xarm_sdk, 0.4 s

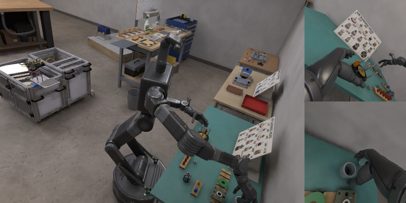R 598 -443 900, 0 0 -100, 83 -56 0, 80, tips 15 -1 125, 24 95 126, 6 94 126, -10 40 66, -21 39 59. L 362 111 903, 19 -98 -9, -98 -19 0, 96, tips 15 12 123, 21 -106 124, 4 -106 125, -13 -107 122, -28 -104 102. Base. Camera 105 -1127 1840, -9 82 -56, 97 21 14
right.set_servo_cartesian([598.3, -442.9, 899.9, -180.0, 0.1, 56.0])
right.set_gripper_position(709)
right.move_thumb(15.0, -0.6, 124.8)
right.move_index(24.1, 94.5, 125.9)
right.move_middle(6.4, 94.3, 125.9)
right.move_ring(-10.0, 40.0, 65.6)
right.move_little(-21.2, 38.9, 59.4)
left.set_servo_cartesian([362.0, 110.7, 903.4, -178.1, -84.9, -80.9])
left.set_gripper_position(850)
left.move_thumb(15.1, 12.0, 123.1)
left.move_index(21.1, -105.7, 124.2)
left.move_middle(4.0, -106.2, 125.3)
left.move_ring(-12.5, -106.9, 121.5)
left.move_little(-28.1, -104.4, 102.2)
base.move(0.0, 0.0, 0.0)

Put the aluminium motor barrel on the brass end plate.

right.set_servo_cartesian([597.8, -442.4, 888.8, -180.0, 0.1, 56.0])
right.set_gripper_position(725)
right.move_thumb(15.0, -1.7, 124.8)
right.move_index(24.0, 95.4, 125.8)
right.move_middle(6.4, 95.5, 125.9)
right.move_ring(-10.1, 39.9, 65.7)
right.move_little(-20.9, 38.9, 59.3)
left.set_servo_cartesian([361.9, 110.7, 903.4, -178.2, -85.0, -80.7])
base.move(0.1, 0.0, 0.0)
